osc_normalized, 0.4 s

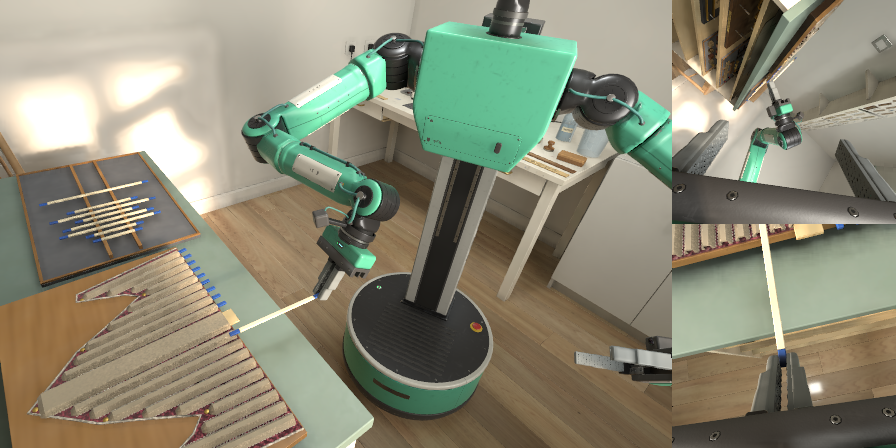R 630 -136 78, 44 -23 -87, -46 -89 1, 7. L 566 337 127, 26 -96 -8, 57 8 82, 110. Base. Camera 1128 102 628, -75 -33 -57, -46 89 8

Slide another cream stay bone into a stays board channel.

[0.034, 0.346, -0.027, 0.008, -0.002, -0.018, 1.00, 0.000, 0.003, -0.001, 0.000, 0.000, 0.000, -1.00, 0.000, 0.000, 0.000]
